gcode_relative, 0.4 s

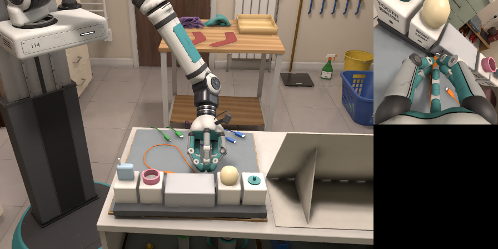R 739 157 922, 57 -54 -62, -79 -56 -24, 16, tips 0 -17 146, 15 -5 146, 9 13 146, -9 13 146, -15 -5 146. Base. Camera 1299 -414 1560, -64 56 -53, 67 75 0

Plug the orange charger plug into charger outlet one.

G91 G1 X-9.1 Y8.2 Z5.2 A5.8 B5.8 C0.4 S48.0
M100 (thumb) 0.0 -11.7 0.3
M100 (index) 11.0 -2.9 0.0
M100 (middle) 6.6 9.7 0.6
M100 (ring) -5.6 8.3 -0.1
M100 (little) -11.1 -3.0 0.3
